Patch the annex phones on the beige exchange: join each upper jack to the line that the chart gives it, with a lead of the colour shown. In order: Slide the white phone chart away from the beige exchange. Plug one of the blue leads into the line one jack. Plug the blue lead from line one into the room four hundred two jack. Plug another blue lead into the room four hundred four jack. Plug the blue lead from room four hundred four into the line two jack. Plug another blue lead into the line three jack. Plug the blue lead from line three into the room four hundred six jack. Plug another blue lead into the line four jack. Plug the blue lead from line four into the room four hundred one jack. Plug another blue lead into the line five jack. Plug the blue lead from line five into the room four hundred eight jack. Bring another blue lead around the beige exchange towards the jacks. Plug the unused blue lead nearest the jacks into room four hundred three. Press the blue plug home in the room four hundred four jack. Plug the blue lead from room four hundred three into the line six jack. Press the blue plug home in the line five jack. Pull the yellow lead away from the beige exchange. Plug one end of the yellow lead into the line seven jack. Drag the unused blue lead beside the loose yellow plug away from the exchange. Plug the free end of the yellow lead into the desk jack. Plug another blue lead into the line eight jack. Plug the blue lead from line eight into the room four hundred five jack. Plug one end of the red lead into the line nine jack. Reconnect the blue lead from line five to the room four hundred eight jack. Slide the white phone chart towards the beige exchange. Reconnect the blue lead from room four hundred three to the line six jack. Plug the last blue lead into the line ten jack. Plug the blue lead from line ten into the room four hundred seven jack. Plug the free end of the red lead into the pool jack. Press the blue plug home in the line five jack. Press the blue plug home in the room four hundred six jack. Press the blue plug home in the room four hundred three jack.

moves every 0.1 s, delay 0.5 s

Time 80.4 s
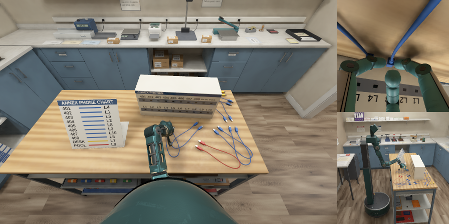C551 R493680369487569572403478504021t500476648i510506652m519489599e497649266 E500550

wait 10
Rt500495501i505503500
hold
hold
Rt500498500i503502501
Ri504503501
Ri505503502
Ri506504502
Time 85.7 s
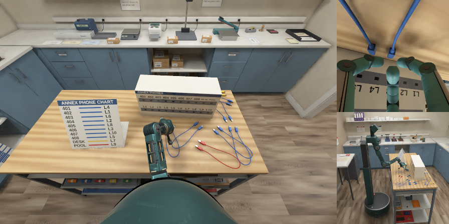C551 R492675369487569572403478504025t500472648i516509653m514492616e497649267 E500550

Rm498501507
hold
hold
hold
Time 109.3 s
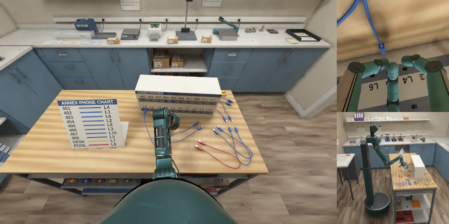C551 R504669374497570571425451545021t500482652i524514652m510494634e498644280 E500550

hold
hold
Rt500496500i492495500
hold
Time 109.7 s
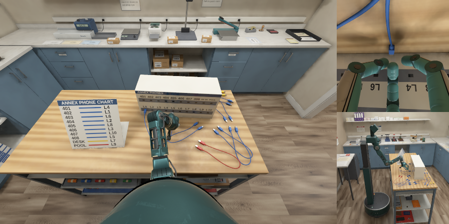C551 R506672376510569571417466545021t500482652i524514652m510494634e496644280 E500550

hold
hold
hold
hold
hold
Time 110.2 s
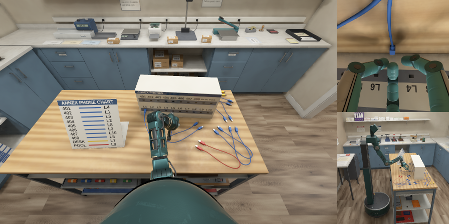C551 R507672376511569572417466544021t500481652i522513652m510494634e496644279 E500550

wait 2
R500505503
R501511505501499499500
R501513506
R501512505
R501510505
R501509503
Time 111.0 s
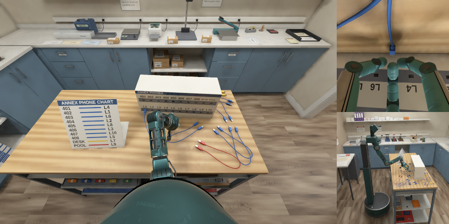C551 R507672376511569572417466544018t500478652i516509652m510494634e496644279 E500550

R501507501
R501506500
hold
hold
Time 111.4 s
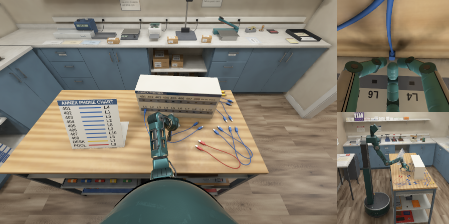C551 R507677378511568573416467543018t500478652i516509652m510494634e496644280 E500550

hold
Rt500516498i487492495
hold
Rt500515498i487492495
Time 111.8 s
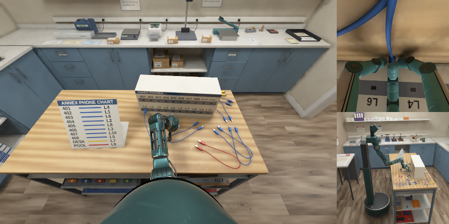C551 R507680379511568573416467543018t500478652i516509652m510494634e496643280 E500550

Rt500519494i486492493
Rt500522492
Rt500526487i485491492
Rt500530480
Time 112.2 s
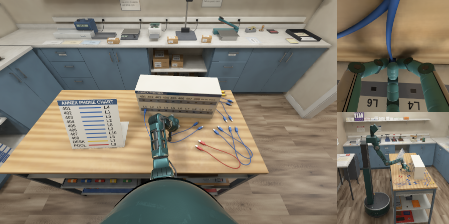C551 R507680379511568573416467543011t500484653i512507651m510494634e496643280 E500550

Rt500529478
hold
hold
hold
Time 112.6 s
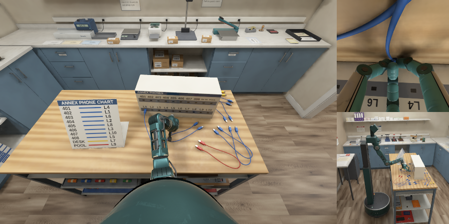C551 R507680379511568573416467543009t500489655i514508654m510494634e496643280 E500550

R500493497
R499483493
R498471489500500503500
R497466485500501506500t500499500
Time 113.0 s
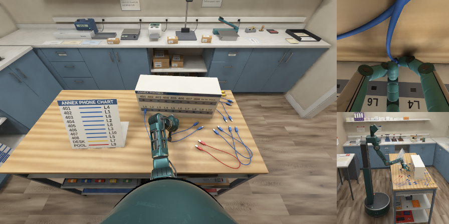C551 R507680379511568573416466543009t500495651i518510655m511494632e496643280 E500550

R496471486501501511500
R493480488501500514500
R491487492501500517500t500506497
R491490494500500517500t500513493
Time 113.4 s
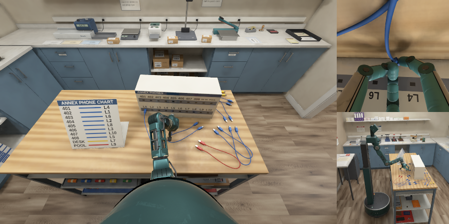C551 R507675377510568573417466544008t500496650i518510656m511494632e496644279 E500550

R492492495500500517500t500518490
R492493496501500517500t500522488
R491495496501500518500t500524486
R492495496501500518500t500524486
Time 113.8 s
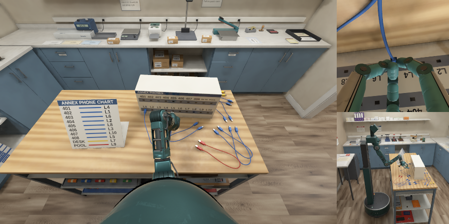C551 R504664371500568573423453544010t500489653i514508654m510494634e498645278 E500550

R492495497500500517500
R491496497500500517500
R491496498501500517500
R492497497501500517500
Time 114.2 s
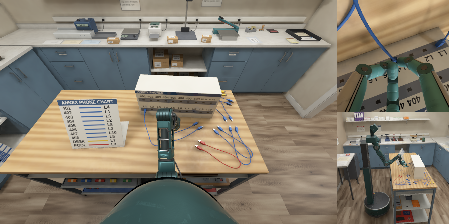C551 R500661369483566574438435544008t500493651i516509655m510494634e501645277 E500550

R492497498501500518500t500501498
R492497499501500518500t500502497
R491496500500500517500t500503495
R491495500500500517500t500509493
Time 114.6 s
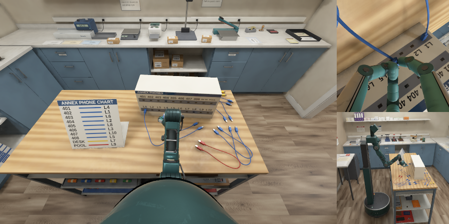C551 R496659368468559574456422544008t500495652i517510655m510494633e504645277 E500550

R492496500501500517500t500514492
R492497500501500517500t500518492
R492496501501500517500
R491496502501500518500
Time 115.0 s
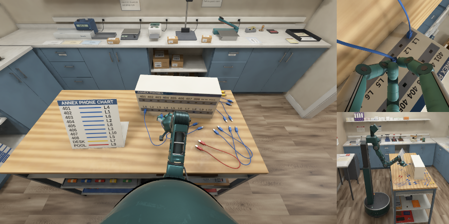C551 R492658367455549575477413543009t500490652i515509655m510494634e506646275 E500550

R491496503501500518500t500504499
R491496503501500517500t500506498
R492497503501500517500t500509496
R492497503501500517500t500514493
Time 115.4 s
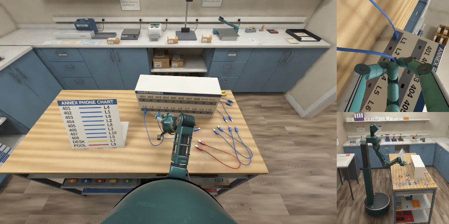C551 R488656367444536575499410543008t500492651i516509655m510494634e508646273 E500550

R491497504501500517500t500517490
R491497505501500517500t500519488
R491497506500500517500
R492498506500500517500
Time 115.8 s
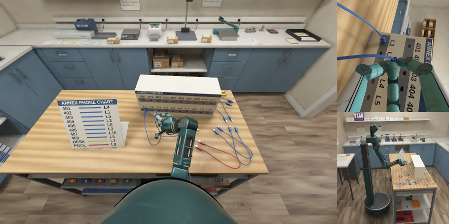C551 R484653369438520575522412542009t500491653i515509655m510494634e510647272 E500550

R492498507501500517500
R491498507501500517500
R491498508501500517500
R492499508501500516500
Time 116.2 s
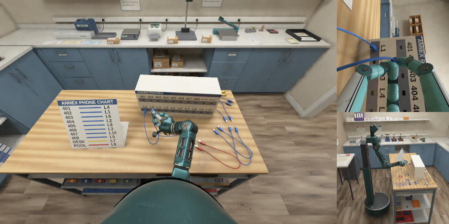C551 R481652370435504576543419541008t500493652i516509655m510494634e510647271 E500550

R494500506501501513500
R496500504500501508500
R498500502500500504500
hold
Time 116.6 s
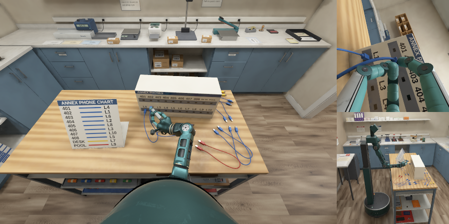C551 R477650373436488576561432541008t500494651i516509655m510494633e510647272 E500550

hold
hold
hold
hold
